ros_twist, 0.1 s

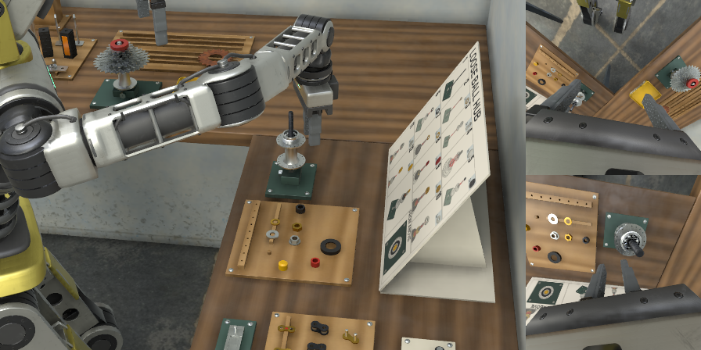R 558 -57 128, 0 0 -100, 17 99 0, 27. L 319 121 324, 0 0 -100, 0 100 0, 110. Base. Camera 1 -1300 1046, 28 75 -60, 93 -36 -3

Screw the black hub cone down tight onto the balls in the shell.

right_twist: {linear: {x: -0.114, y: -0.133, z: -0.054}, angular: {x: 0.00, y: 0.00, z: 1.28}}
right_gripper: {position: 0.027}
left_twist: {linear: {x: 0.000, y: 0.000, z: 0.000}, angular: {x: 0.00, y: 0.00, z: 0.00}}
left_gripper: {position: 0.110}
cmd_vel: {linear: {x: 0.000, y: 0.000}, angular: {z: 0.00}}
